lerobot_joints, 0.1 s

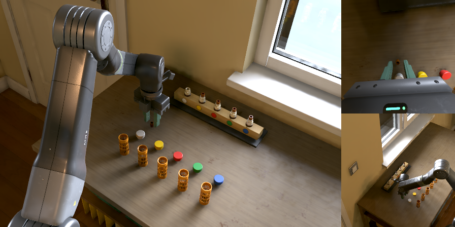R joints -22 52 76 0 52 22, 606 152 32, 0 0 -100, 1 -100 0, 30. Torso joints 455. Base. Camera -86 -402 940, 59 40 -70, 59 -81 3
{"j1.pos": -22.2, "j2.pos": 52.2, "j3.pos": 76.0, "j4.pos": -0.3, "j5.pos": 51.6, "j6.pos": 21.9, "grip.pos": 28, "t1.pos": 455.0, "forward.pos": 0.0, "left.pos": 0.0, "turn_left.pos": 0.0}

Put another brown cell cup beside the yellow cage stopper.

{"j1.pos": -21.5, "j2.pos": 51.0, "j3.pos": 74.4, "j4.pos": -0.3, "j5.pos": 54.5, "j6.pos": 21.2, "grip.pos": 28, "t1.pos": 455.0, "forward.pos": 0.0, "left.pos": 0.0, "turn_left.pos": 0.0}
